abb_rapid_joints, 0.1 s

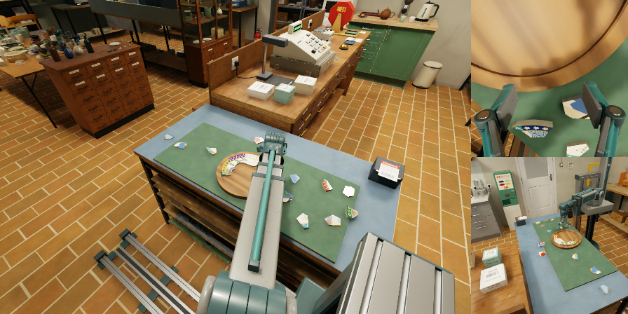R joints 67 91 34 35 0 -91 -39, 255 -489 875, 1 0 -100, -48 -88 0, 75. Torso joints 605. Base. Camera 4 103 1601, 43 -60 -68, -81 -59 0
MoveAbsJ [67.4,90.8,34.0,35.2,0.5,-90.6,-38.9], vmax, fine, tool0;
g_MoveTo 74.9;
Set_torso [605.0];
Set_base [0.0,0.0,0.0];

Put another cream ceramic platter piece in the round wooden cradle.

MoveAbsJ [74.6,90.4,27.8,29.0,0.0,-90.1,-57.1], vmax, fine, tool0;
Set_base [0.2,0.1,0.0];
